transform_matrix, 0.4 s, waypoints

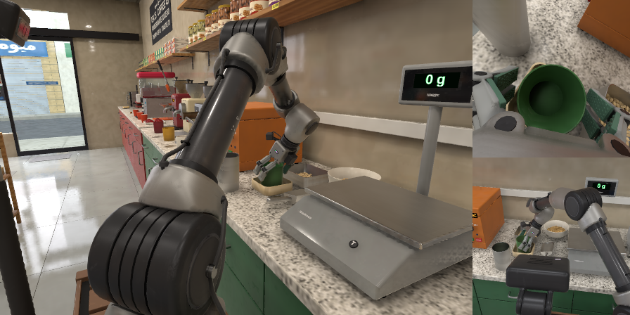R 749 449 942, -14 55 -83, 97 25 0, 112. Camera 215 -398 1255, 41 88 -25, 90 -43 -1
matrix: -0.201 0.969 -0.141 0.749 0.800 0.246 0.547 0.449 0.565 -0.002 -0.825 0.942; gripper: 0.112

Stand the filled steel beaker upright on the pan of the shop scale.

matrix: -0.202 0.969 -0.140 0.753 0.800 0.246 0.548 0.419 0.565 -0.002 -0.825 0.994
